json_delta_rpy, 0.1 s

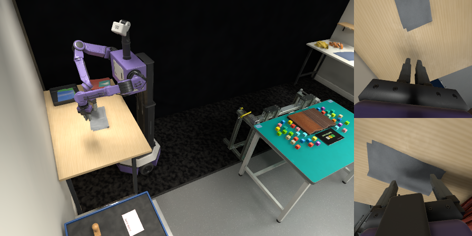R 385 -27 903, -1 10 -100, 31 -95 -10, 88. L 488 237 1018, -10 -3 -99, -76 65 5, 16. Base. Camera 761 1651 2219, -47 -60 -65, -83 56 8

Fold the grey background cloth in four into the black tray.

{"right": {"position": {"x": -3.3, "y": 6.0, "z": -2.3}, "rotation": {"roll": -1.1, "pitch": 0.2, "yaw": -3.4}}, "left": {"position": {"x": 0.3, "y": 5.9, "z": 10.5}, "rotation": {"roll": 0.2, "pitch": -0.6, "yaw": -2.6}}}
